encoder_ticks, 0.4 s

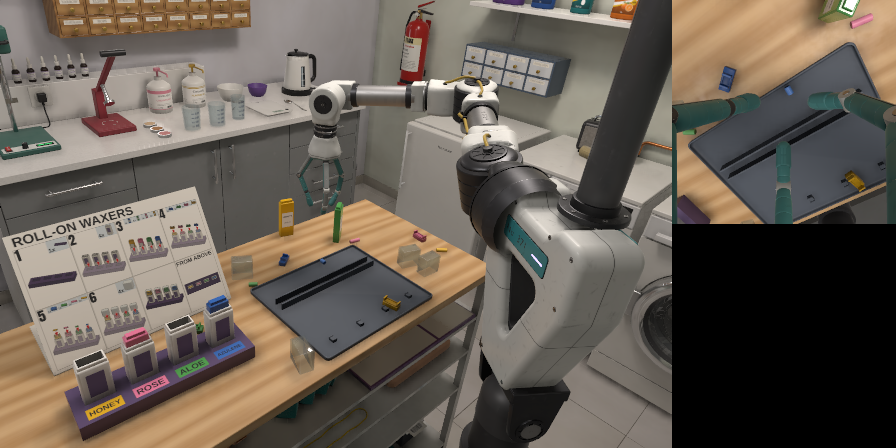R joints 73 111 -80 89 -84 84 6, 260 -678 185, 0 1 -100, -89 46 0, 51, tips 0 -32 199, 28 16 199, -28 16 199. Torso joints 436. Base. Camera 395 517 811, -13 -86 -49, -99 11 6
2883,3315,1137,3063,1095,3004,2113,51,0,-32,199,28,16,199,-28,16,199,436,0,0,2048

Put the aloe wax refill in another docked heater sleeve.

2905,3343,1083,2923,1109,2988,1845,52,0,-32,199,28,16,199,-28,16,199,439,0,0,2048
